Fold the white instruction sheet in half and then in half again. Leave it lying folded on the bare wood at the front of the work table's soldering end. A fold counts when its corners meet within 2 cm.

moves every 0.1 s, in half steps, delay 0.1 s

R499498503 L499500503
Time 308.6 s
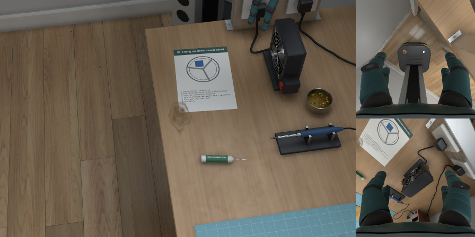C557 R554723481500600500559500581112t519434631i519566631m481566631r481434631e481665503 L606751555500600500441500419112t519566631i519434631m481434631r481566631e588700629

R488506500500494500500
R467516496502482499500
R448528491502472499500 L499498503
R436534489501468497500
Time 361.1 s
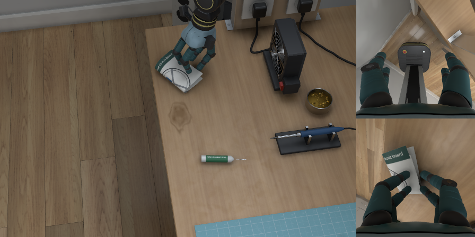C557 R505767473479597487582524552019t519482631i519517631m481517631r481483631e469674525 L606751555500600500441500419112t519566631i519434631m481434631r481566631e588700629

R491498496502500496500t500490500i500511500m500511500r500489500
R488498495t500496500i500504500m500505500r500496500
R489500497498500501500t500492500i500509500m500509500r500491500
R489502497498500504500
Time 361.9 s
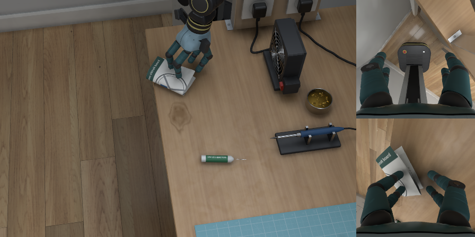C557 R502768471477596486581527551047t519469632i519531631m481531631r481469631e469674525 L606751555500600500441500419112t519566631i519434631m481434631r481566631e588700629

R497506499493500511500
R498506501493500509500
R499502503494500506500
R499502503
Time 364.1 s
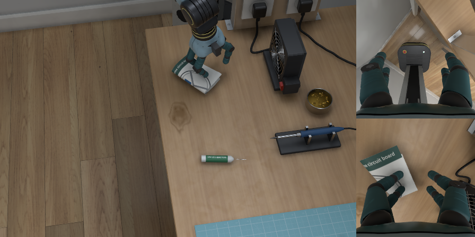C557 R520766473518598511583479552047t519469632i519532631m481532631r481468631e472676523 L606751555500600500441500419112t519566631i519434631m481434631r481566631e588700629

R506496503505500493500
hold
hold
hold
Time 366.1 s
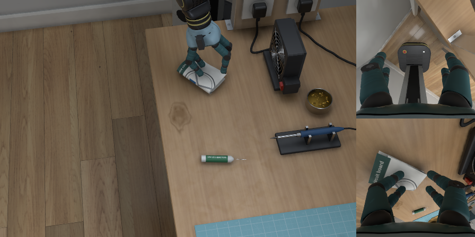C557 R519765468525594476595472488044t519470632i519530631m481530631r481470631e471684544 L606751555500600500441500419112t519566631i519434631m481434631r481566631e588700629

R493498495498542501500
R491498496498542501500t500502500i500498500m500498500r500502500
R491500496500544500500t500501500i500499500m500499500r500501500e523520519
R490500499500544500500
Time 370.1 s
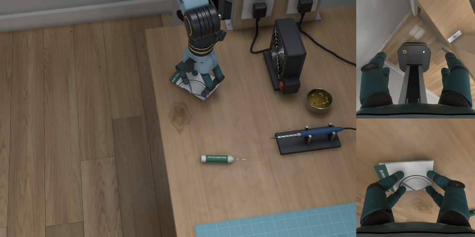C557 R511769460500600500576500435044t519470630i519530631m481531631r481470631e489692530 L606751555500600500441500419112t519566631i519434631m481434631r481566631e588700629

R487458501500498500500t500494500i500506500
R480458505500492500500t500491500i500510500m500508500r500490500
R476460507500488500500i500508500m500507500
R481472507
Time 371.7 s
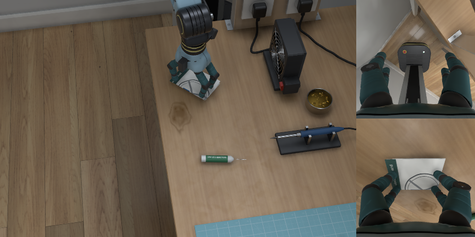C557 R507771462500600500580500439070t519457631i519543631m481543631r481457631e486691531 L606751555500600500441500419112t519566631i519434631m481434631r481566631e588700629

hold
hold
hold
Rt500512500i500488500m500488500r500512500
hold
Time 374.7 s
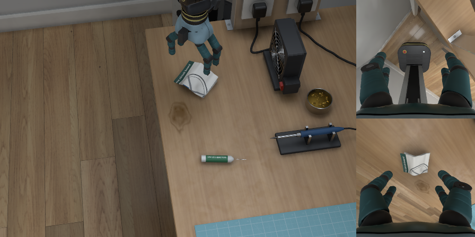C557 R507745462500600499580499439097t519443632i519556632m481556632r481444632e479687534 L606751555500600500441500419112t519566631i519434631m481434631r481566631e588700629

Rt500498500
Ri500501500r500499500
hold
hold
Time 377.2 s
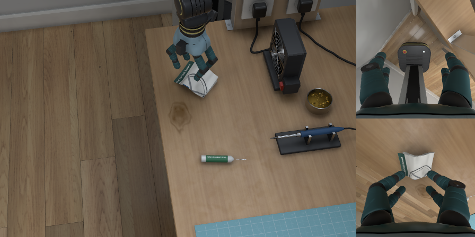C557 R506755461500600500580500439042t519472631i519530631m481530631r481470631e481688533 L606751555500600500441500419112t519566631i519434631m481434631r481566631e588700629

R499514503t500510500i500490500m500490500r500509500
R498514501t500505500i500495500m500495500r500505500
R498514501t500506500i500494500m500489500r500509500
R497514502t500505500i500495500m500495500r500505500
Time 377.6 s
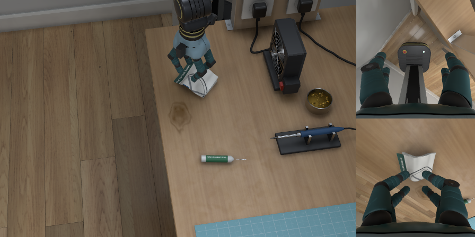C557 R506759461500600500580500439023t519481631i519520631m481521631r481480631e481689533 L606751555500600500441500419112t519566631i519434631m481434631r481566631e588700629

R497514502t500505500i500495500m500495500r500505500
R498514504t500505500i500495500m500494500r500505500
R499514503t500505500i500495500
R501514502t500505500i500495500m500495500r500505500
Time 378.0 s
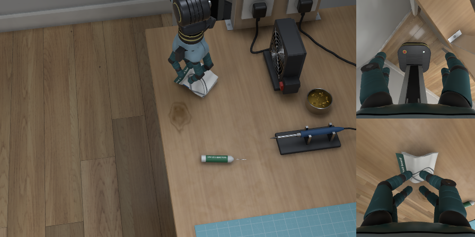C557 R505761461500600500580500439011t519487631i519514631m481514631r481486631e482689532 L606751555500600500441500419112t519566631i519434631m481434631r481566631e588700629

R501516502t500505500i500495500m500494500r500505500
R499518503t500505500i500495500m500494500r500505500
R499516503t500505500i500495500m500494500r500505500
R499510503t500505500i500495500m500494500r500505500
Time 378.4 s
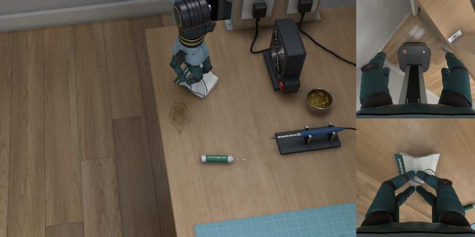C557 R505765461500600500580500439000t519493631i519509631m481508631r481492631e483690532 L606751555500600500441500419112t519566631i519434631m481434631r481566631e588700629

Rt500505500i500495500m500494500r500505500
R499500503500498500500t500506499i500494499m500494499r500506499
Rt500505499i500493499r500507499
R499498503t500510495i500485493m500485492r500514493
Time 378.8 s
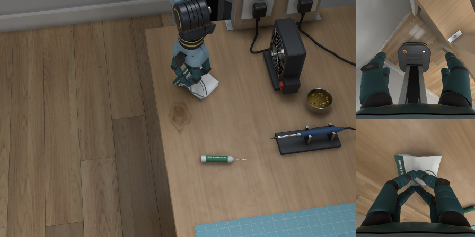C557 R505766461500600500580500440000t519496632i519508633m481506633r481493632e484690532 L606751555500600500441500419112t519566631i519434631m481434631r481566631e588700629

Rt500521487i500468480m500468479r500531480
R499506503t500531477i500457463m500456462r500542463
R499516503t500531476i500456460m500455459r500543461
R499522503t500530477
R501520502
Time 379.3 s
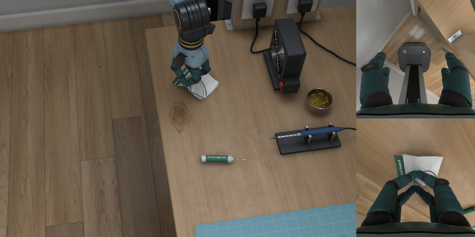C557 R505767461500600500580500440000t519498631i519507633m481504632r481495632e484690532 L606751555500600500441500419112t519566631i519434631m481434631r481566631e588700629

R501518502t500529478
R499518503
R499518503
R499516503
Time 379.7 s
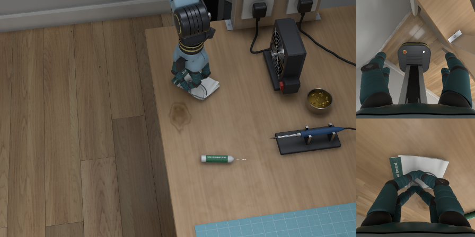C557 R505771461500600500580500440000t519498630i519507633m481504632r481495632e485690531 L606751555500600500441500419112t519566631i519434631m481434631r481566631e588700629

hold
hold
R499508503i500456460
hold
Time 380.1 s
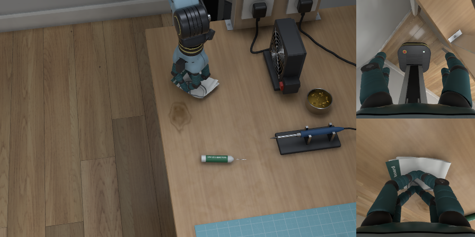C557 R505772461500600499580500440000t519498631i519507632m481504632r481495632e486691530 L606751555500600500441500419112t519566631i519434631m481434631r481566631e588700629

hold
R499498503t500525483i500460469m500461469r500538470
R499488503t500520488i500467477m500468477r500532478
R501476502t500515492i500474484m500474484r500525485
R501466502t500514493i500476486m500477486r500522487
R500460504t500509495i500482490m500483490r500516491
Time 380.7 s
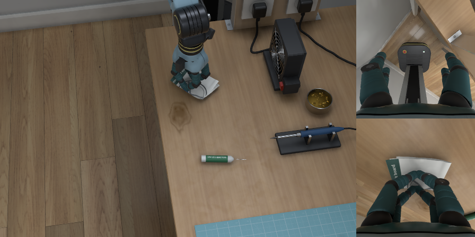C557 R505770461500600500580500440000t519498631i519507633m481504632r481495632e485690531 L606751555500600500441500419112t519566631i519434631m481434631r481566631e588700629

R499458503t500501498i500492496m500495496r500506496
R498460501t500489500i500506499m500509499r500492499
R496464498t500495500i500502499m500504499r500497499
R495470496t500487500i500511499m500512499r500489499
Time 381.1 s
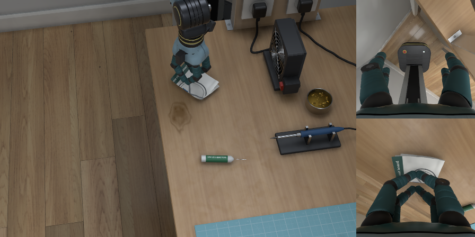C557 R505764461500600499580500440000t519495631i519507632m481505632r481493632e482689532 L606751555500600500441500419112t519566631i519434631m481434631r481566631e588700629

R495476496m500510500r500491500
hold
hold
hold
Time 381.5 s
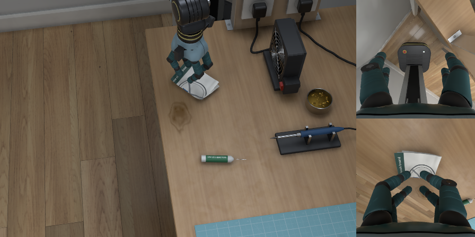C557 R505759460500600500580500440019t519482631i519517631m481517631r481483631e481688532 L606751555500600500441500419112t519566631i519434631m481434631r481566631e588700629

hold
R504508502500506500500t500496500i500505500m500505500r500495500
R510518501500512500500t500494500i500506500m500506500r500494500
R510524501500518500500t500492500i500509500m500508500r500491500
R505526501500518500500t500495500i500505500m500505500r500495500
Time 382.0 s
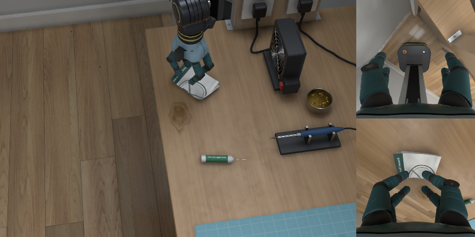C557 R505760460500600500578500438027t519478631i519521631m481522631r481479631e482689531 L606751555500600500441500419112t519566631i519434631m481434631r481566631e588700629

R502524503t500493500i500508500m500508500r500492500
R500524504
R499522503t500493500i500507500m500507500r500493500
R499522503
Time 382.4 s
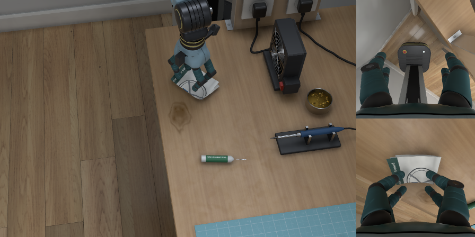C557 R506765460500600500573500432043t519470631i519529631m481529631r481471631e485690531 L606751555500600500441500419112t519566631i519434631m481434631r481566631e588700629

R499520503
R502520503
R502518503
R500518504
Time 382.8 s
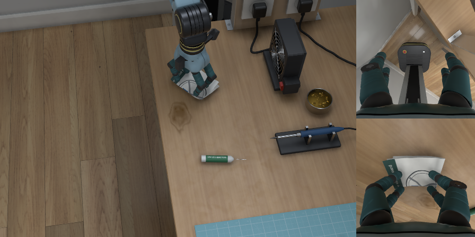C557 R506769460500600500573500432051t519466631i519533631m481533631r481467631e486691530 L606751555500600500441500419112t519566631i519434631m481434631r481566631e588700629

R500516504
R500516504
hold
R500510504500500500500
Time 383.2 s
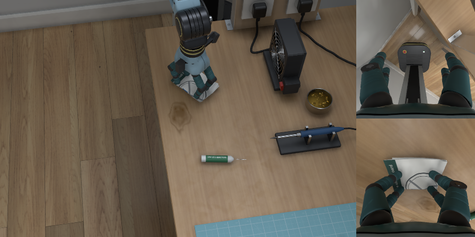C557 R506772460500600500573500432051t519466631i519534631m481534631r481466631e487691530 L606751555500600500441500419112t519566631i519434631m481434631r481566631e588700629

Ri500501500
hold
Rr500499500
R499506503
R499498503
R500486504
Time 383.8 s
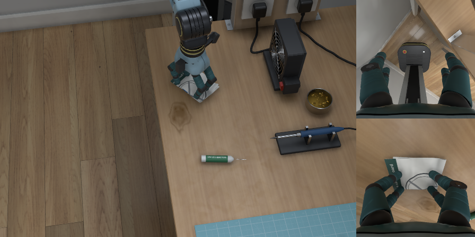C557 R506772460500600499573499431052t519466631i519534631m481534631r481466631e487691530 L606751555500600500441500419112t519566631i519434631m481434631r481566631e588700629

R500474504i500501500
R499464503t500497500i500505500m500504500r500496500
R498454501i500504500m500504500
R497448499t500494500i500506500m500506500r500494500e490494503
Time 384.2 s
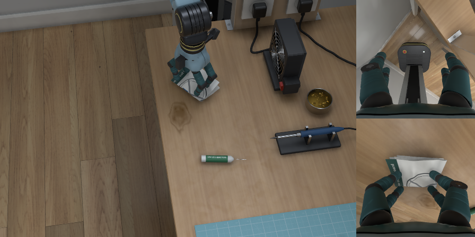C557 R506768460500600500573500432055t519465631i519536631m481535631r481465631e486691531 L606751555500600500441500419112t519566631i519434631m481434631r481566631e588700629

R496450498t500495500m500505500r500495500
R496458498
R497474499i500502500
R498486501
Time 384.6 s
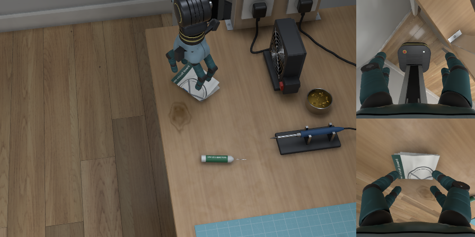C557 R506760460500600500573499432064t519460631i519540631m481540631r481460631e484690532 L606751555500600500441500419112t519566631i519434631m481434631r481566631e588700629

hold
hold
hold
R500518504t500498500i500502500m500502500r500498500
R500538504
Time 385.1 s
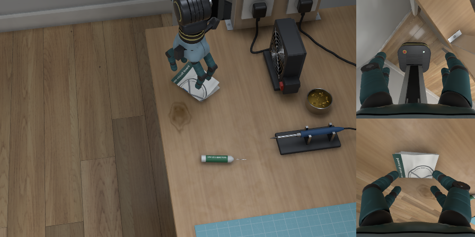C557 R506759460500600500573500432065t519459631i519541631m481541631r481459631e483689532 L606751555500600500441500419112t519566631i519434631m481434631r481566631e588700629

R501548506i500502500r500498500
R501546506
R501538506
R501530506
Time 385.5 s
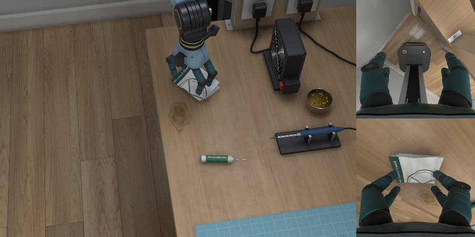C557 R506766460500600500573500432069t519457631i519542631m481542631r481458631e485690531 L606751555500600500441500419112t519566631i519434631m481434631r481566631e588700629

R503522505
R502518503
R502514503
R500512504
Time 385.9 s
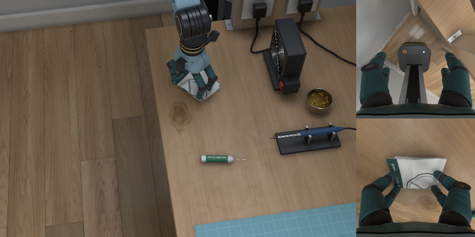C557 R506771460500600500573500432069t519457631i519542631m481542631r481457631e487691531 L606751555500600500441500419112t519566631i519434631m481434631r481566631e588700629

R500508504
hold
hold
R498504501511500491500
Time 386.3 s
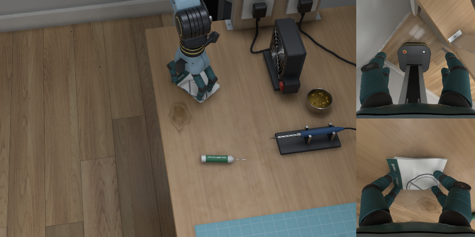C557 R506772461500600499573499431069t519457631i519543631m481543631r481457631e488691531 L606751555500600500441500419112t519566631i519434631m481434631r481566631e588700629

R497500499519500484500t500505500i500495500m500495500r500505500
R498500501519500484500
Rt500505500i500495500m500495500
Rt500505500i500495500m500494500r500506500
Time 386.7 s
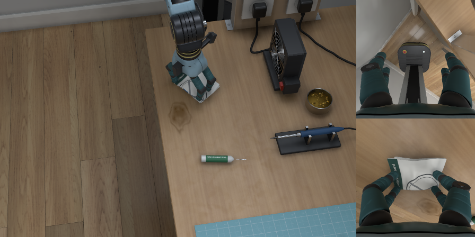C557 R506772460507600506573499431063t519461631i519540631m481543631r481458631e489690527 L606751555500600500441500419112t519566631i519434631m481434631r481566631e588700629

Rt500505500i500495500
hold
Ri500496500
Rt500504499i500493499m500490500r500509500
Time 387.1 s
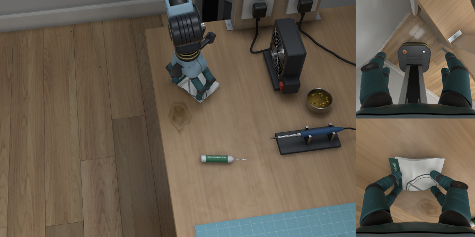C557 R506772460508599508573500431054t519465631i519536631m481541631r481460631e489690526 L606751555500600500441500419112t519566631i519434631m481434631r481566631e588700629

Rt500504499i500493499
Rt500504500i500494499m500490500r500509500
Rt500504500i500495500m500491500r500509500
Ri500497500r500507500
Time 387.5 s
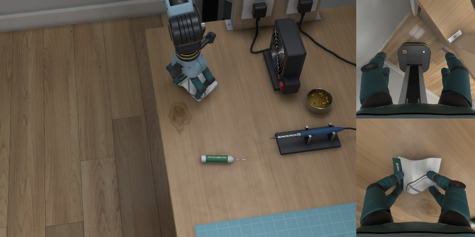C557 R506772460508599508573500432042t519471630i519528630m481536631r481464631e489690526 L606751555500600500441500419112t519566631i519434631m481434631r481566631e588700629

Rm500494500
hold
Rm500496500
R499504503502500499500i500501500m500497500r500504500
R499502503506500494500t500499501
R498502501510500489500t500498501i500503501
Rt500497501i500503501
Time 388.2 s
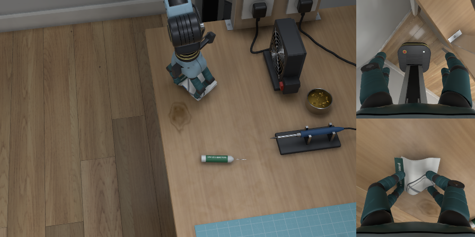C557 R506772460509599510573500432040t519472631i519528630m481534631r481465631e489690526 L606751555500600500441500419112t519566631i519434631m481434631r481566631e588700629

R499502503r500504500
Ri500502500m500496501r500505500
R500502504502500499500m500495501r500506500
Rr500507500
Rm500494500
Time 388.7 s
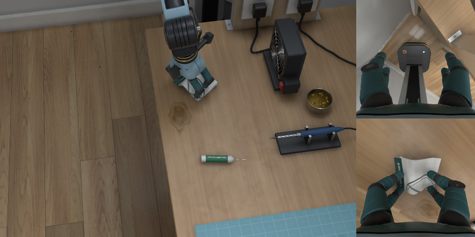C557 R506771460512598512573500432045t519469631i519530631m481534631r481467631e489690524 L606751555500600500441500419112t519566631i519434631m481434631r481566631e588700629

Rm500494500r500506500
hold
Rm500494500
R499492503
R499478503t500495500i500504500m500499500r500499500
R500462504496500505500r500497500
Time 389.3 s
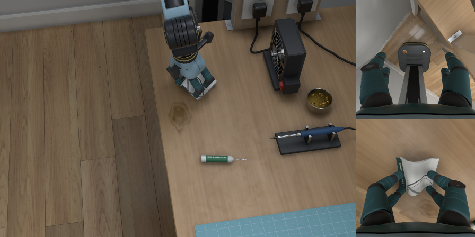C557 R506771460512598513573500432045t519469631i519531631m481530632r481471631e489690524 L606751555500600500441500419112t519566631i519434631m481434631r481566631e588700629

R501450506488500512500i500505500m500503500r500495500
R502444508483500515500t500495500i500506500m500508500r500491500
R502442508483500515500
R503448505486500513500t500493500i500508500m500511500r500490500
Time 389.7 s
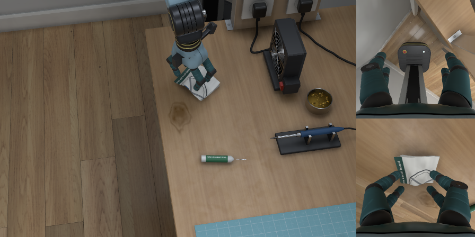C557 R506762461506600505573499432057t519463631i519536631m481534632r481465631e485689529 L606751555500600500441500419112t519566631i519434631m481434631r481566631e588700629

R501456502490500511500i500506500
R500472500
Re502502503
R499496503
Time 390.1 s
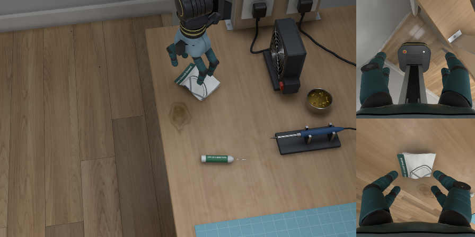C557 R506756461500600500573500432069t519458631i519542631m481542632r481457631e481688532 L606751555500600500441500419112t519566631i519434631m481434631r481566631e588700629

hold
hold
R502504503t500503500i500497500m500497500r500503500
R505512504i500494500m500496500r500505500
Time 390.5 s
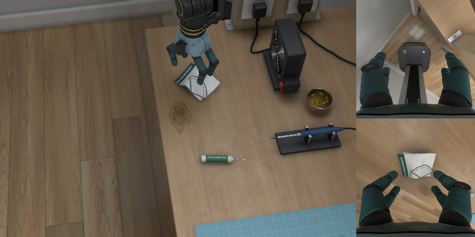C557 R506755461500600500573500432069t519457631i519543631m481543632r481457631e482689533 L606751555500600500441500419112t519566631i519434631m481434631r481566631e588700629

R506518503t500504500i500495500r500504500
R504520502t500504500i500495500m500496500r500505500
R502520503t500504500i500495500m500496500r500505500
R499520503t500505500i500495500m500490500r500510500
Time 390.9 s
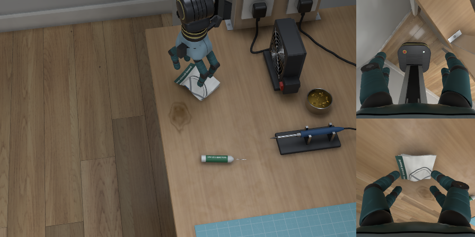C557 R507759461500600500573500432059t519462631i519537631m481539632r481462631e483689532 L606751555500600500441500419112t519566631i519434631m481434631r481566631e588700629

R499520503t500505500i500495500m500496500r500505500
R499520503t500510500i500495500m500491500r500505500
R499520503t500505500i500495500r500505500
R499520503t500506500i500495500r500505500
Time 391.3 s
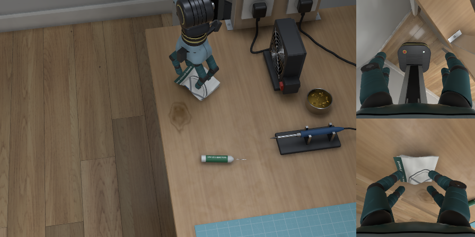C557 R507763461500600500573500432046t519470632i519532631m481531632r481468631e484690532 L606751555500600500441500419112t519566631i519434631m481434631r481566631e588700629

R499520503t500505500i500495500m500494500r500505500
R500520504i500495500r500506500
R502520503i500495500
R502522503t500504499i500495499m500494498r500506499
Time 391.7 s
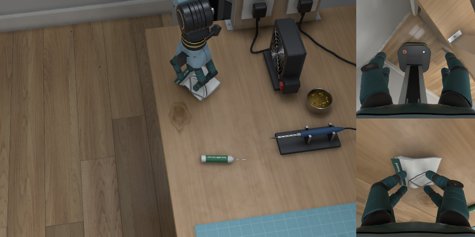C557 R507767461500600500573500432035t519475632i519527631m481525632r481474631e485691532 L606751555500600500441500419112t519566631i519434631m481434631r481566631e588700629

R501520502t500501500i500498500m500499500r500501500
R499520503i500499500
R499518503t500499500m500501500r500499500
R499518503
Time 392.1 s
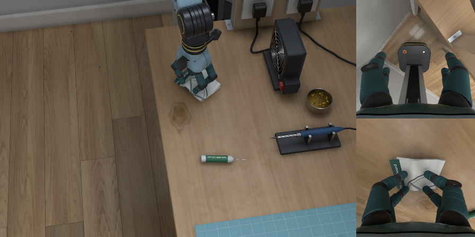C557 R507771461500600500573500432031t519477631i519524631m481523631r481477631e487691531 L606751555500600500441500419112t519566631i519434631m481434631r481566631e588700629

hold
hold
hold
Rt500504500i500496500m500497501r500504500
Rt500503499i500495499m500496499r500505499
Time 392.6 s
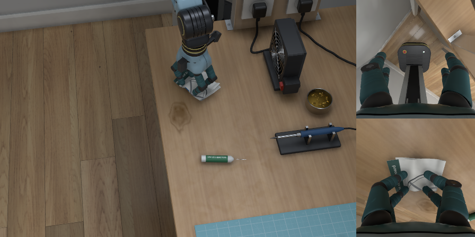C557 R507772461500600500573500432031t519477631i519524631m481523630r481477631e488691531 L606751555500600500441500419112t519566631i519434631m481434631r481566631e588700629

Rt500505499i500493499m500494499r500507499
R500504504t500504499i500493498m500493498r500507498
Rm500494499
Rt500503500r500506499
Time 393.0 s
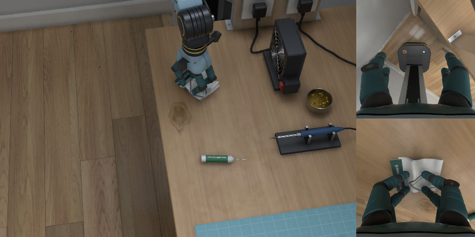C557 R507772461500600500573500432021t519481630i519518630m481520630r481480630e488691531 L606751555500600500441500419112t519566631i519434631m481434631r481566631e588700629

Rm500495499r500506499
Ri500497500
Rt500502500i500497500m500495500r500506499
R499502503i500497500
R499498503t500499500i500499500m500498500r500502500
R499490503t500494501i500505501m500504501r500496501
R499480503t500490501i500511501m500510501r500491501
